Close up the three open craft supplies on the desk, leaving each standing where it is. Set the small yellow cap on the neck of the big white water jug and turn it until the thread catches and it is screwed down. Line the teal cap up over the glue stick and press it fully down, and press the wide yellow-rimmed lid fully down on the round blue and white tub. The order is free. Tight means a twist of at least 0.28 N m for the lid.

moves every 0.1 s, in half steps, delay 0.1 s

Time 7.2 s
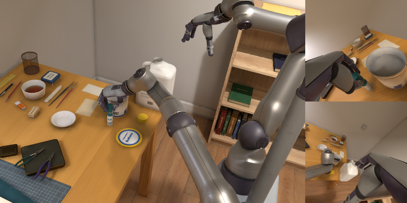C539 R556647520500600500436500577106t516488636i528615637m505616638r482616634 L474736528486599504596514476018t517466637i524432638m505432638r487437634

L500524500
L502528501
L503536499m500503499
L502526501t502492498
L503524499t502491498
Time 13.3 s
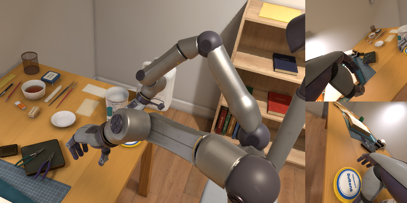C539 R497751507500600500414500449106t517472626i530630628m505631628r481631624 L473681408494600503585507447049t517481637i525416639m505416638r485415634

hold
R499514502499500502500t500503502i500497502m500497502r500497502
R499528502498500503500i500498501m500499500r501494504
R499530502t500502501i500498501m500499501r500499501
R500524500t500504502i499495503m500496503r500496503
R500520500t500503502i500496503m500496503r500496503
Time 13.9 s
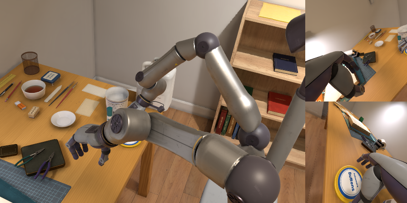C539 R497756507499600499414498449106t517475628i530628629m505629629r481627627 L473681408494600503585507447049t517481637i525416639m506416638r485415634

R500516500t500505503i499494504m500494504r501493505
R500512500t500509506i499491506m500491506r501490505
R500508500t500509506i499489506m500489506r501488504
Rt500508504i499488504m500489504r501490502
Rt500507502i499495501m500495501r500497501
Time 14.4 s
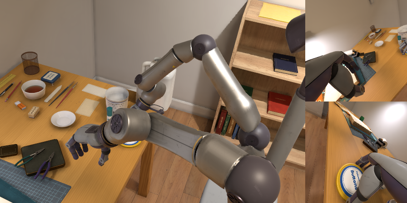C539 R497760507499600499414498449106t516484634i529617637m506618636r482615633 L473681408494600503585507447049t517481637i525416639m506416638r485415634

Rt500502501i500501500m500496501r500498500
Rt500504501i500497501m500499500r500496500
Rt500506502i499493502m500498501
hold
Ri500495501
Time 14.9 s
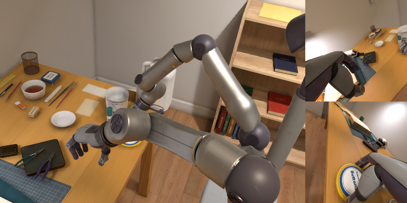C539 R497759507498600499414498449106t516485635i528614637m505615638r483608634 L473681408494600503585507447049t517481637i525416639m506416638r485415634

Rm500498500
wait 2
R500498500
R500490500
R500474500
R500454500
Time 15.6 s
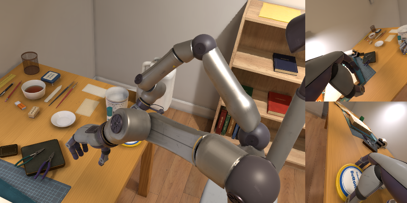C539 R497759507498600499414498449106t516485635i528614637m505614638r483607634 L473681408494600503585507447049t517481637i525416639m506416638r485415634

R500430500
R499410502
R496400507
R493402519
R481420545
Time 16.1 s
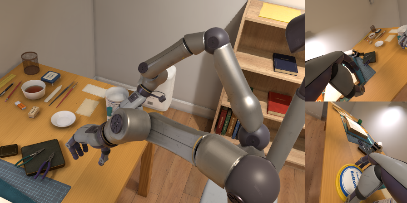C539 R496739508498600499414498449106t516485635i528614637m505614638r483607634 L473681408494600503585507447049t517481637i525416639m505416638r485415634

R470442571
R464472586
R462490594
R460502598
R459502595
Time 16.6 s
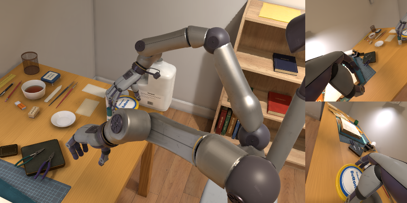C539 R488726529499600499414498449106t516485635i528613637m505614638r483607634 L473681408494600503585507447049t517481637i525416639m505416638r485415634

R461502591
R466502585
R474506564
R482510543
R490512520
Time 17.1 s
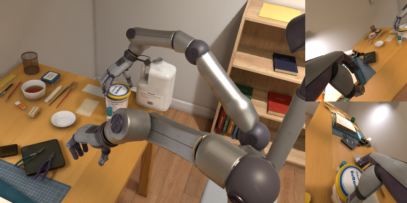C539 R480726549499600499414498449106t516485635i528613637m506614638r483607634 L473681408494600503585507447049t517481637i525416639m506416638r485415634

R496514507
Rt501506502
R500504500
hold
R500500500
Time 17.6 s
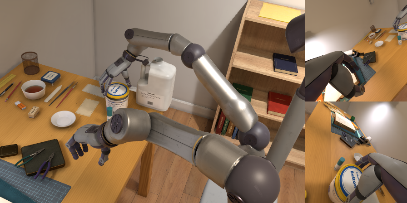C539 R478729552499600499414498449106t516485635i528613637m506614638r483607634 L473681408494600503585507447049t517481637i525416639m505416638r485415634

hold
hold
R498504499503500495500
R497510498506500490500
R498514496506500490500
R499512497504500493500
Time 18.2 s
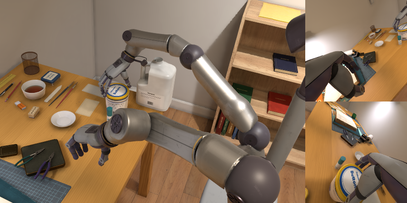C539 R478730552503600502414504449106t516485635i528614637m506614638r483607634 L473681408494600503585507447049t517481637i525416639m505416638r485415634

R501510498
R502508501
R502506504499500502500
R503504502498500503500
R503504502497500505500
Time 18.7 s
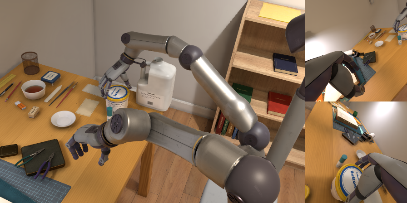C539 R479733552504600502414505449106t517485635i528614637m505614638r483607634 L473681408494600503585507447049t517481637i525416639m505416638r485415634

R503504502496500507500
R502508501496500507500
R502508501497500505500
R500506500
hold
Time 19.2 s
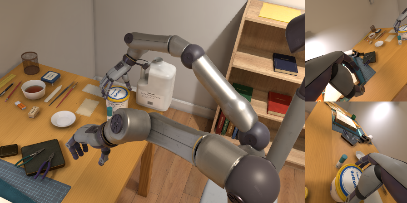C539 R479734552499600500414499449106t517485635i528614637m505614638r483607634 L473681408494600503585507447049t517481637i525416639m506416638r485415634

hold
Rt500513504i499490503m500496501
R500506500t500525505i499483504m500492501
R500514500t500537505i498476504m500488501
R500522500i498476504
R498530499t501536505
R499536497
